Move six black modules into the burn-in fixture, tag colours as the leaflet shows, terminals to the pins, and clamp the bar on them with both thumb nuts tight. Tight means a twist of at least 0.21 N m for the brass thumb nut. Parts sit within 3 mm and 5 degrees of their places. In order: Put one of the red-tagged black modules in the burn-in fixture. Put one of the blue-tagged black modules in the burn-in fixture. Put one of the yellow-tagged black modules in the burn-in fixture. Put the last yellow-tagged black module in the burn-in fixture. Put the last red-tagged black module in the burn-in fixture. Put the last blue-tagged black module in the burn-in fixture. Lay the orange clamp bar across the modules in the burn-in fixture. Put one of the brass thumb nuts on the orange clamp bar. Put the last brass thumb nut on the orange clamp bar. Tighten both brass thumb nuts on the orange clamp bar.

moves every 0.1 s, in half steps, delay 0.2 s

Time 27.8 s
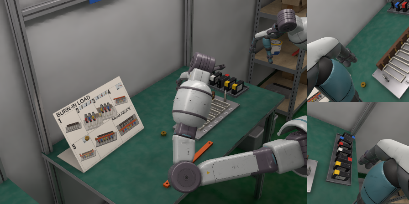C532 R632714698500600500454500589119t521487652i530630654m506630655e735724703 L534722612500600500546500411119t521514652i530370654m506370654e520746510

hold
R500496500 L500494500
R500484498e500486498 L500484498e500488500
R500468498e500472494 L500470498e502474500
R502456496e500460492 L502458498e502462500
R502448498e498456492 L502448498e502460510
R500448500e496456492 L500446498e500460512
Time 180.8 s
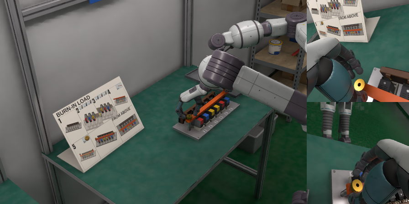C532 R591762700497600499540500409038t521529653i534587654m509586654e687691739 L535760635500600503598500520038t522471653i534413654m509413654e554649536

Rt500510500i500495500m500495500 L504510500494434500500t500493500i500507500m500508500
R502500500502498498500t500503500i500495500m500495500 L506506502496464500500t500490500i500510500m500510500
R502500500i499499499m500498499 L506502502498486498500t499490500i500507500m500505500
Rt502510497i499495498m499494497 L502502500498496498500t500503500i500505500m500505500
Rt503520494i498492498m499491496 L500502498t500500499i500501499m500502499
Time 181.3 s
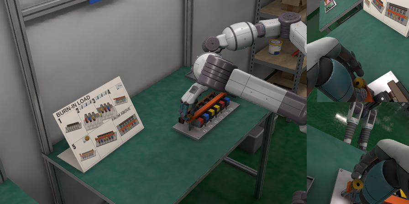C532 R590763700499600499561500421021t521536654i534578655m509578655e677690738 L535762635499600501568500573022t522464653i534421655m509422655e552660552

R500500502500502500500t503523493i499491498m499490496 L500502498498502500500t501490497i499504498m500506497
R502500500500520500500t503523493i499490497m500489496 L502500500500524500500t502480494i499508497m499509496
R502500500500546500500t502517495i499492498m500491497e540502506 L502500500500550500500t502478493i499509497m499510496e488502458
R502500498500574500500t502517495 L500498500500578500500t502479494e476514424
R502500500500594502500t503520494i498491497m499489496 L498498500502600500500t501480494
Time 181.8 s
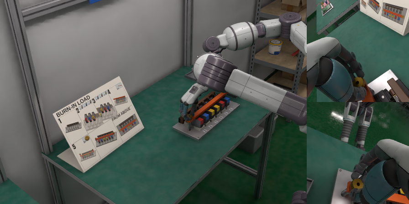C532 R590763700499600500553500415018t521538653i534576654m509577654e678690738 L535763635499600500576500565017t522462652i534425653m508424654e552660551

R502500500500604502500t503522493i498490497 L498498500502612500500e485496388
R502500500500606502500 L500498500502614500500t500480494i498508498
R502500502500602502500t503523493e608518496 L498498500502610498500e493506382
R500500500498596502500 L498500498502604498500e496508390
R500500500498586504500 L498500498504594498500
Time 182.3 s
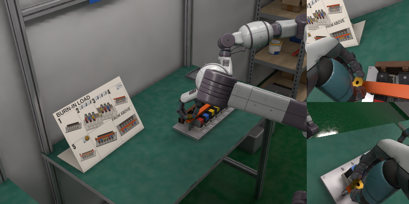C532 R591763700500600502470502405018t520538653i534576654m508576654e700694740 L535763635500600499598500479016t523462652i534425654m508424654e548661528

R500500502500576504500 L498498500504580498500e500512428
R500500500500568502500 L498500500504572498500
R500500500500562502500 L498500500502568498500e504500468
R500500500500554502500 L498500500502560498500
R500500502500548502500 L498500502502552498500e500506488
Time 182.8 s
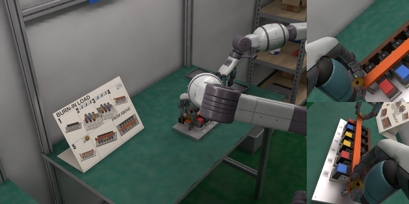C532 R591763700501600501415501448018t520538653i534576655m508576654e720698739 L535763635500600499555500417016t523462652i533425654m508425654e548663508

R500500500500546502500 L498500502502550498500e498508492
R500500500502546502500 L498500502502548498500
R500500500502548500500 L498500502500550498500t499481494
R498500500500550500500 L498500502500554498500
R498502500500552500500 L498500502500556498500e480588498
